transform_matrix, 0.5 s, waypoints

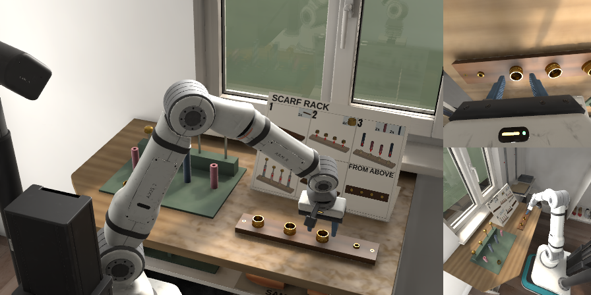R 389 -413 60, 31 0 -95, 1 100 0, 52. Base. Camera -860 -609 1038, 81 31 -51, 35 -94 -1
matrix: -0.951 0.015 0.309 0.389 0.014 1.000 -0.003 -0.413 -0.309 0.002 -0.951 0.060; gripper: 0.052
base: 0.000 0.000 0.000

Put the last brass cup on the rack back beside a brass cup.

matrix: -0.964 0.010 0.266 0.391 0.010 1.000 -0.001 -0.336 -0.266 0.002 -0.964 0.091
